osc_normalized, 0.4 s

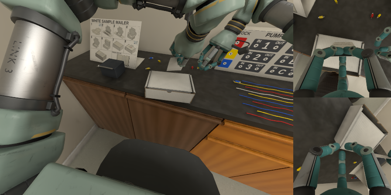R 589 -154 141, -15 34 -93, -2 94 34, 14, tips 0 -15 146, 13 8 147, -13 7 147. L 542 -28 191, 63 12 -77, 56 -76 34, 0, tips 0 10 143, 6 -1 140, -7 -3 141. Base. Head 13 46. Camera 105 17 378, 68 15 -72, 22 -98 0

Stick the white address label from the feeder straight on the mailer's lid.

[0.001, -0.004, -0.001, 0.000, 0.000, 0.000, 0.79, 0.000, 0.000, 0.000, 0.000, 0.000, 0.000, 0.000, 0.000, 0.000, 0.000, 0.000, -0.002, 0.000, 0.000, 0.000, 0.73, 0.000, 0.042, 0.028, 0.062, -0.038, 0.037, -0.072, -0.046, 0.045, 0.000, 0.000, 0.000, 0.000, 0.000]
